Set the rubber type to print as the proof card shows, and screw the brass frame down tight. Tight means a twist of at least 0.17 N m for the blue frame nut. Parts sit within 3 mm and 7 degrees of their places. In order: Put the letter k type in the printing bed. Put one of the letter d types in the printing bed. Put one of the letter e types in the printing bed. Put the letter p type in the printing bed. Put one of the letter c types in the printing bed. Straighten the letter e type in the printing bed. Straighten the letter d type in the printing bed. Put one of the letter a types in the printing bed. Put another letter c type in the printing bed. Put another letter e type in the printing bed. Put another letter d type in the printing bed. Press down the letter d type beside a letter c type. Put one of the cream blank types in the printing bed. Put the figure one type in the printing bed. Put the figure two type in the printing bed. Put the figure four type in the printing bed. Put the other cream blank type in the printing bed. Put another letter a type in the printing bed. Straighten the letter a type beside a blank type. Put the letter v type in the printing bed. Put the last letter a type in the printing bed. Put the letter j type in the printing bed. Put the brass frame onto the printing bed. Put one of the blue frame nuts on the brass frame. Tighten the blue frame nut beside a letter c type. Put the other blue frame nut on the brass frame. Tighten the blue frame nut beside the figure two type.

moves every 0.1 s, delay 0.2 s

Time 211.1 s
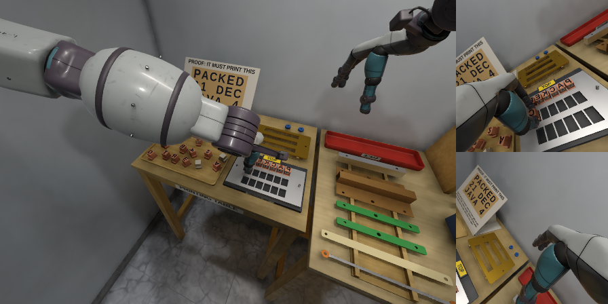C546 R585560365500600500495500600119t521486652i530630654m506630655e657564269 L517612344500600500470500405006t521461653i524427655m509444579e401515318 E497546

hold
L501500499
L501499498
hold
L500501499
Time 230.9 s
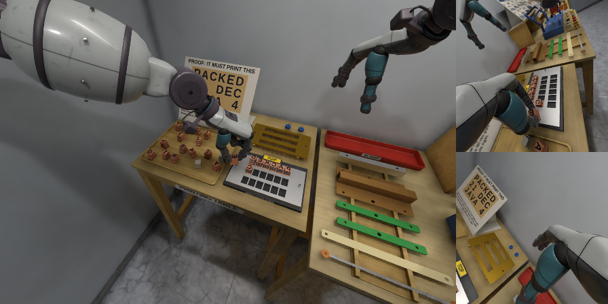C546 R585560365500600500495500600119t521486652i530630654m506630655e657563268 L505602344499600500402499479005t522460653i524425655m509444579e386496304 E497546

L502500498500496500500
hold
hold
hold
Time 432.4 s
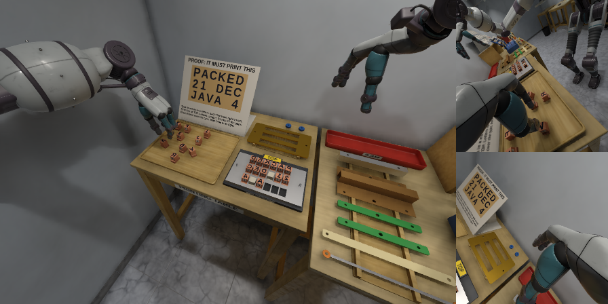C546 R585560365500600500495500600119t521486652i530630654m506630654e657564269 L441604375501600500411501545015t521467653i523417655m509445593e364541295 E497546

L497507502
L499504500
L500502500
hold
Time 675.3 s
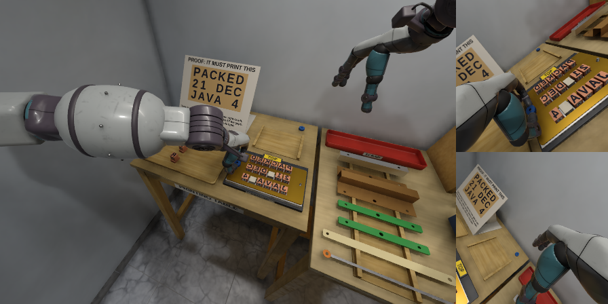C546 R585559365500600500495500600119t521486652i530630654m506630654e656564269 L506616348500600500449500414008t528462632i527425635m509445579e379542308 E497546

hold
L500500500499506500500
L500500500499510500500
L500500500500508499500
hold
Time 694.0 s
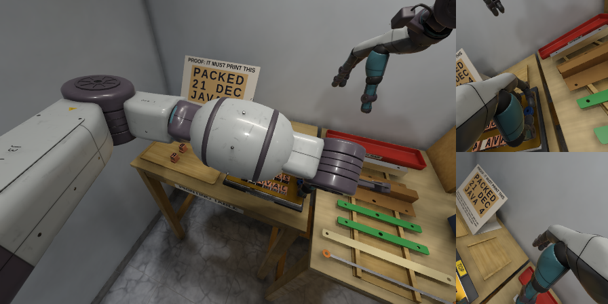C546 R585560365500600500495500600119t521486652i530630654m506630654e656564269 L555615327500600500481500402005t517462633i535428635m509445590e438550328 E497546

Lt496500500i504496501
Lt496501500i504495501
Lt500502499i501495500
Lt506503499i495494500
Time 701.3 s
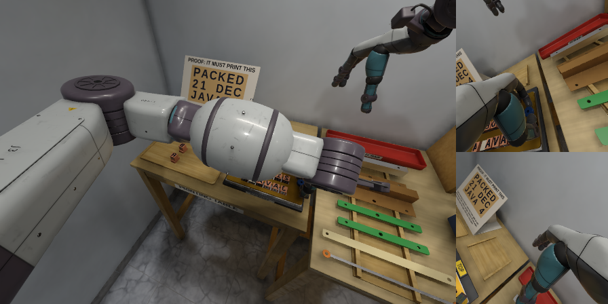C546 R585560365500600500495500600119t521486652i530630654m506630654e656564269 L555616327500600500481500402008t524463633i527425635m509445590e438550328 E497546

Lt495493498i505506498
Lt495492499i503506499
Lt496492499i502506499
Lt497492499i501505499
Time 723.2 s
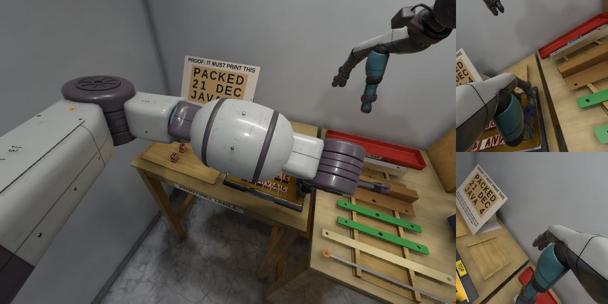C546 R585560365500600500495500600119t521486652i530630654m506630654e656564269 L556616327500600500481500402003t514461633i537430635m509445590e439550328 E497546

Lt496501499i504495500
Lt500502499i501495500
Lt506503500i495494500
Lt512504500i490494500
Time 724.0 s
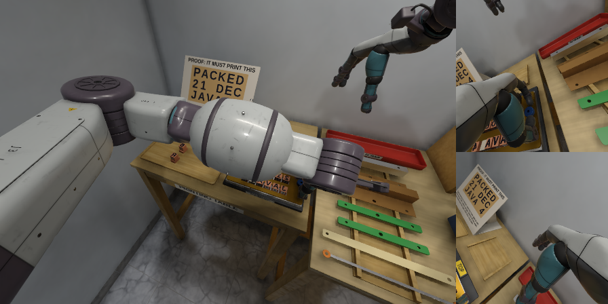C546 R585560365500600500495500600119t521486652i530630654m506630654e656564269 L555616327500600500481500402013t522466633i529420635m509445590e438550328 E497546

Lt501494499i500507499
Lt499495499i501506499
Lt498495499i502505499
Lt497494498i503505498
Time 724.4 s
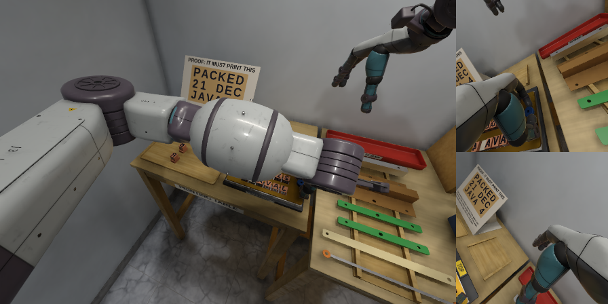C546 R585560365500600500495500600119t521486652i530630654m506630654e657564269 L555616327500600500481500402009t524464633i526424635m509445590e438550328 E497546

Lt496494498i504506498
Lt495493498i505506498
Lt495492498i505507498
Lt496491498i504506498
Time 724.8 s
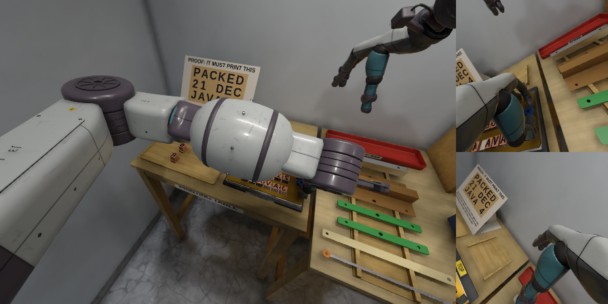C546 R585560365500600500495500600119t521486652i530630654m506630654e656564269 L555616327500600500481500402007t520463633i531426636m509445590e438550328 E497546

Li502506498
Lt499492499
Lt497499500i504498501
Lt496501500i504495501
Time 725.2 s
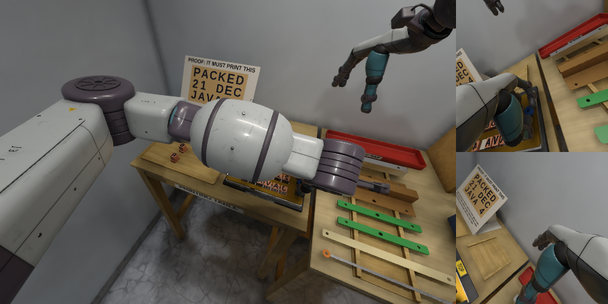C546 R585560365500600500495500600119t521486652i530630654m506630654e657564269 L555616327500600500481500402002t513460633i537431635m509445590e438551328 E497546

Lt498503499i503494500
Lt503503499i497494500
Lt510504500i492494500
Lt513503500i488495500
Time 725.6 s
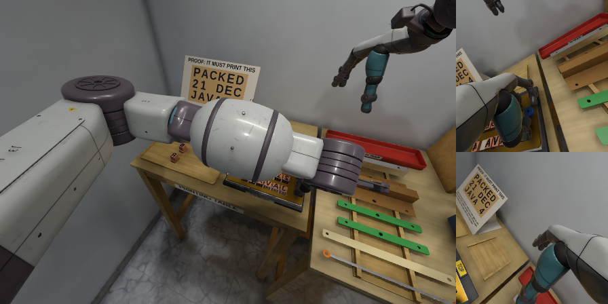C546 R585560365500600500495500600119t521486652i530630654m506630654e656564269 L555616327500600500481500402007t510462633i541426635m509445590e438550328 E497546

Lt511502500i490498500
Lt506499499i494502499
Lt502496499i498506499
Lt501493499i500508499
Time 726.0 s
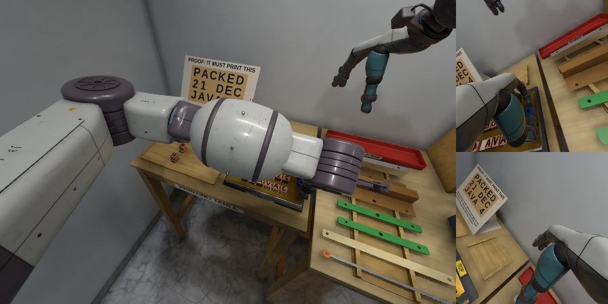C546 R585560365500600500495500600119t521486652i530630654m506630654e656564269 L555616327500600500481500402013t523466633i527420635m509445590e438550328 E497546

Lt499494499i501506499
Li502505499
Lt497495499i503505498
Lt496495499i504505498
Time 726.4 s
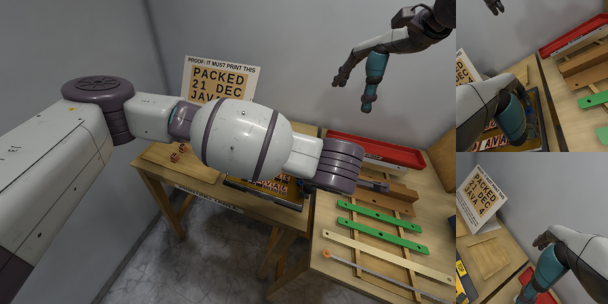C546 R585560365500600500495500600119t521486652i530630654m506630654e656564269 L555616327500600500481500402008t524463633i527425635m509445590e438550328 E497546

Lt495494498i504506498
Lt495493498i504506498
Lt496492498i504506498
Lt497492499i503506499
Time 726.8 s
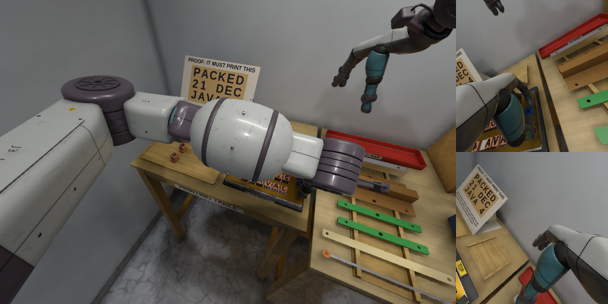C546 R585560365500600500495500600119t521486652i530630654m506630654e656564269 L555616327500600500481500402006t519462633i532427635m509445590e438550328 E497546

Lt498492499
Lt496498500i503499501
Lt495501499i504496500
Li504495500
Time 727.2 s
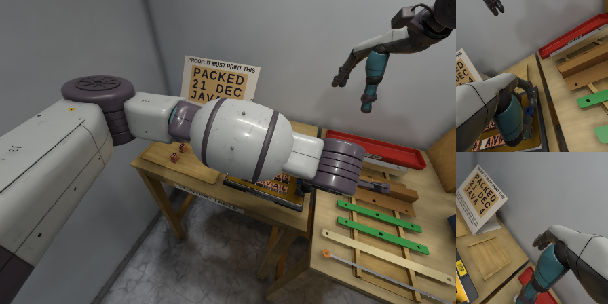C546 R585560365500600500495500600119t521486652i530630654m506630654e657564269 L555616327500600500481500402002t513460633i537431635m509445590e438550328 E497546

Lt501503500i500495500
Lt508504500i494494500
Lt513504500i489494500
Lt513503500i489496500
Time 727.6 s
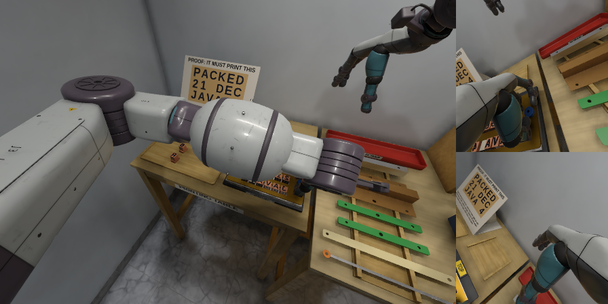C546 R585560365500600500495500600119t521486652i530630654m506630654e656564269 L555616327500600500481500402007t510463633i540425635m509445590e438550328 E497546

Lt508500500i493500500
Lt503497499i497505499
Lt501494499i499508499
Lt499494499i500507499
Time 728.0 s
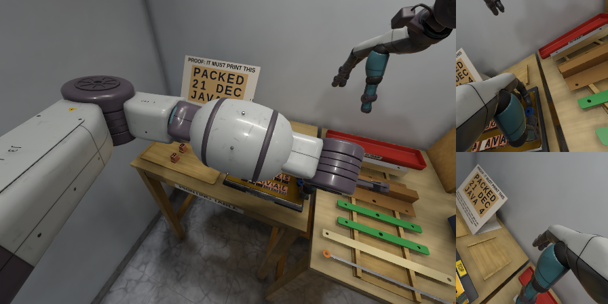C546 R585560365500600500495500600119t521486652i530630654m506630654e656564269 L555616327500600500481500402013t524466633i527421635m509445590e438550328 E497546

Li501505499
Lt498495498i502505498
Lt497495498i504505498
Lt496494499i505506498
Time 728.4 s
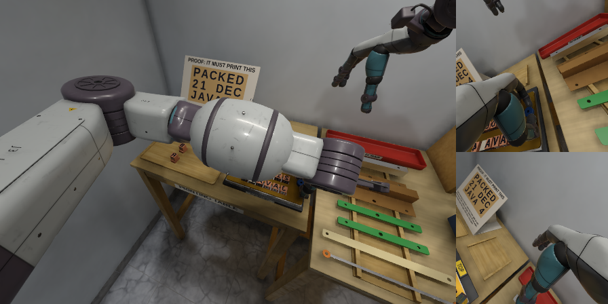C546 R585560365500600500495500600119t521486652i530630654m506630654e656564269 L555616327500600500481500402008t524463633i527425635m509445590e438550328 E497546

Lt495493499i505506498
Lt495492499i504506499
Lt496492498i503506498
Lt497492498
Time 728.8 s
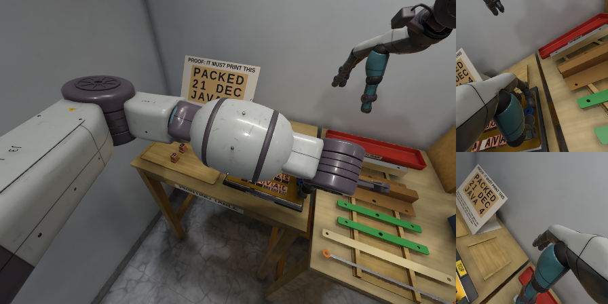C546 R585560365500600500495500600119t521486652i530630654m506630654e656564269 L555616327500600500481500402005t518462633i534428635m509445590e438550328 E497546

Lt496497499i503500500
Lt495499500i503497501
Lt495501500i504495501
Lt499502499i502495500
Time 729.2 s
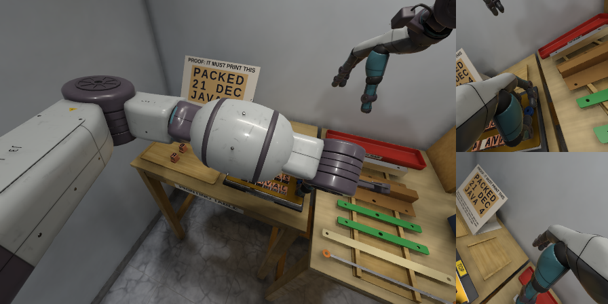C546 R585560365500600500495500600119t521486652i530630654m506630654e656564269 L555616327500600500481500402003t512461633i538430635m509445590e439550328 E497546

Lt505503499i496494500
Lt511504500i490494500
Lt514503500i488495500
Li491499500
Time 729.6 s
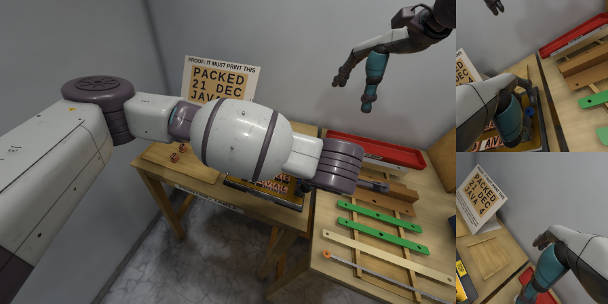C546 R585560365500600500495500600119t521486652i530630654m506630654e657564269 L555616327500600500481500402009t512463633i538423635m509445590e438550328 E497546

Lt505498499i496503499
Lt502495499i499507499
Lt501494499i501508499
Lt499495499
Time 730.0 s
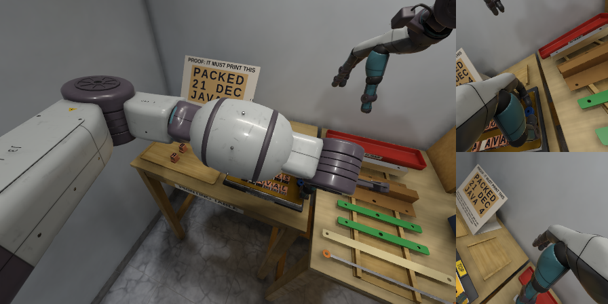C546 R585560365500600500495500600119t521486652i530630654m506630654e656564269 L555616327500600500481500402011t524465632i527422635m509445590e438550328 E497546

Lt498495499
Lt497495499i503505498
Lt496494499i504505498
Lt495494498i505506498
Lt495493498i504506498
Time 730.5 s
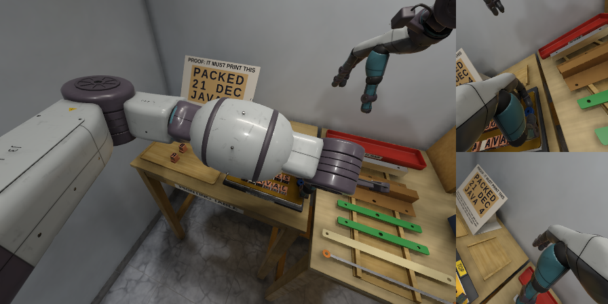C546 R585560365500600500495500600119t521486652i530630654m506630654e656564269 L555616327500600500481500402008t523463633i528425636m509445590e438550328 E497546

Lt495492498i503506498
Lt496492499i502506499
Lt497492499i501505499
Lt496498500i503499501
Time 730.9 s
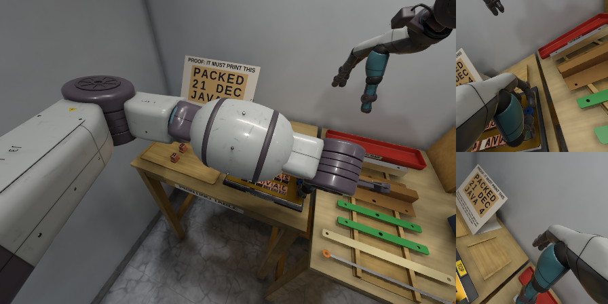C546 R585560365500600500495500600119t521486652i530630654m506630654e656564269 L556616327500600500481500402004t516462633i535429635m509445590e438550328 E497546

Lt495501499i504495500
Lt497502499i504495500
Lt502503500i499494500
Lt509503500i493494500
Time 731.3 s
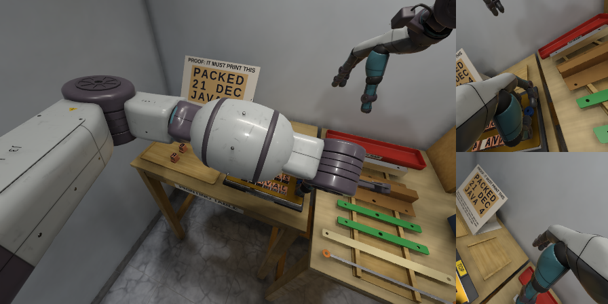C546 R585560365500600500495500600119t521486652i530630654m506630654e656564269 L555616327499600500481500402003t510461633i539429635m509445590e439550328 E497546

Lt513504500i488494500
Lt512502500i489497500
Lt507499499i494501499
Lt503496499i498506499
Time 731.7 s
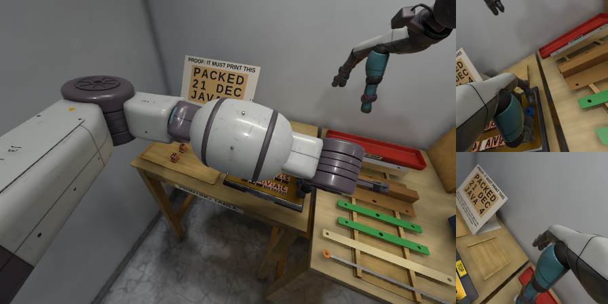C546 R585560365500600500495500600119t521486652i530630654m506630654e657564269 L555616327500600500481500402012t518465633i533421635m509445590e438550328 E497546

Lt501494499i500508499
Lt500494499
Lt499495499i501505499
L500501500t498495498i502505498
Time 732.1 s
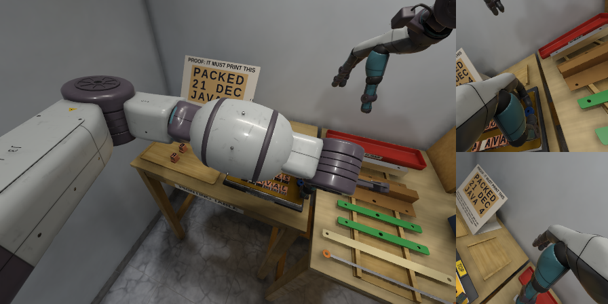C546 R585560365500600500495500600119t521486652i530630654m506630654e657564269 L555616327500600500481500402009t524464633i527424635m509445590e438550328 E497546

Lt497495498i504505498
Lt496494499i504506498
Lt496494499i504506498
Lt496493499i503505499
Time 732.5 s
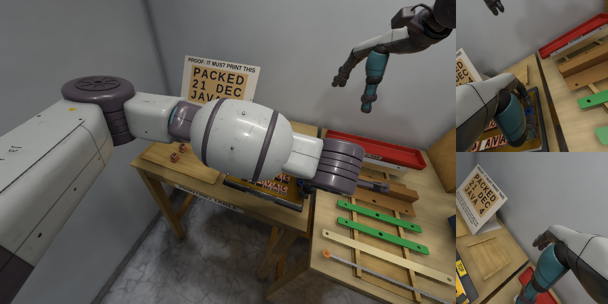C546 R585560365500600500495500600119t521486652i530630654m506630654e656564269 L555616327500600500481500402008t522463633i529425635m509445590e438551328 E497546

Lt497493499i503505499
Lt498493499i502505499
Lt497498500i502499500
Lt496501499i503496500
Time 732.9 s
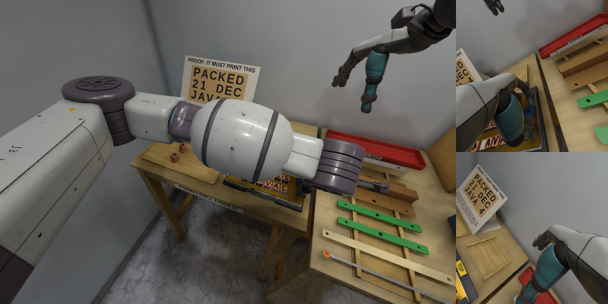C546 R585560365500600500495500600119t521486652i530630654m506630654e656564269 L555616327500600500481500402004t516461633i534428635m509445590e438551328 E497546

Lt497502499i504495500
Lt500502499i501495500
Lt505502500i495495500
Lt510503500i490495500
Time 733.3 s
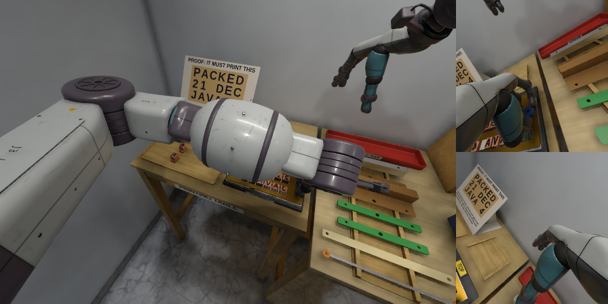C546 R585560365500600500495500600119t521486652i530630654m506630654e656564269 L555616327500600500481500402007t512462633i538426635m509445590e438551328 E497546

Lt511502500i490497500
Lt508500500i494500500
Lt504497500i497504500
Lt501495499i499507499
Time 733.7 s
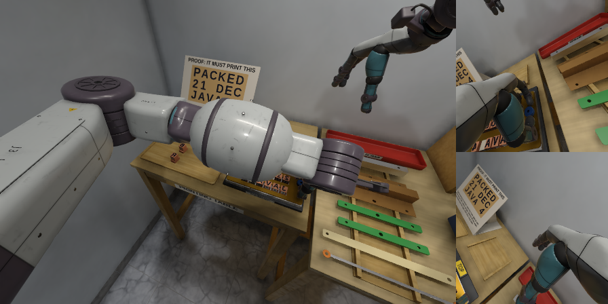C546 R585560365500600500495500600119t521486652i530630654m506630654e657564269 L555616327500600500481500402013t521466633i530420635m509445590e438551328 E497546

Lt501494499i500508499
Lt499495499
hold
Li502504498
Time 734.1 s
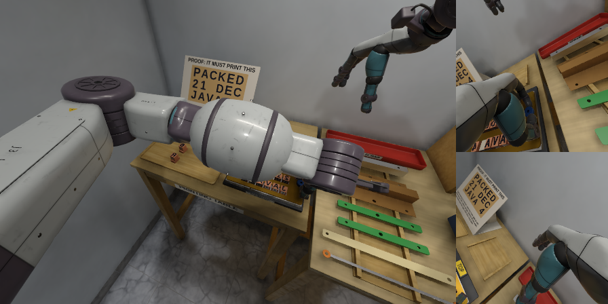C546 R585560365500600500495500600119t521486652i530630654m506630654e657564269 L555616327500600500481500402008t525464633i526424635m509445590e438551328 E497546

Lt499495498
Lt499495498
Lt498495498i501504498
Li501504498
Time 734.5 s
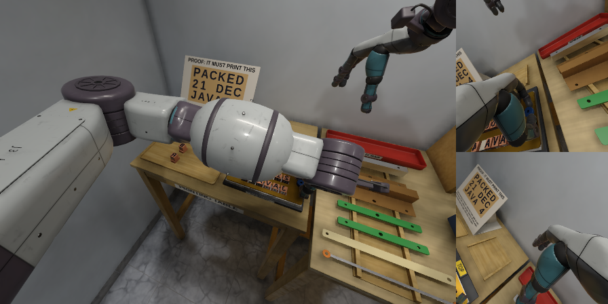C546 R585560365500600500495500600119t521486652i530630654m506630654e656564269 L555616327500600500481500402008t523463633i528425635m509445590e438551328 E497546

Li502504498
hold
Lt500501500i501498500
Lt499503500i501495500
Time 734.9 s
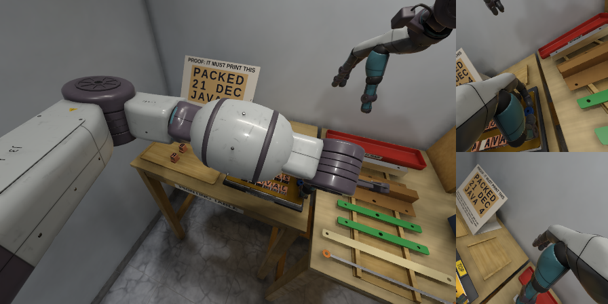C546 R585560365500600500495500600119t521486652i530630654m506630654e656564269 L555616327500600500481500402007t522463633i529425635m509445590e438551328 E497546

Li500495500
Lt501502500i499497500
Lt503501500i498498500
Li497499500
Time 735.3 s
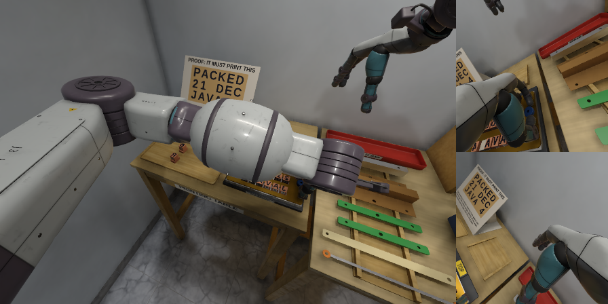C546 R585560365500600500495500600119t521486652i530630654m506630654e656564269 L555616327500600500481500402013t521466633i530421635m509445590e438551328 E497546

Lt502499500i497500500
Lt501498500i498503500
Lt501495499i500507499
Lt501494499i501508499
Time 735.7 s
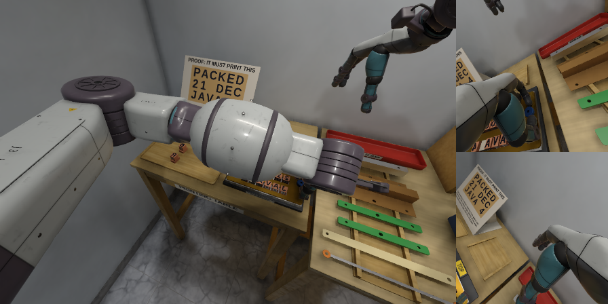C546 R585560365500600500495500600119t521486652i530630654m506630654e656564269 L555616327500600500481500402014t524466633i527420635m509445590e438551328 E497546

Lt500494499i501506499
hold
hold
hold
hold
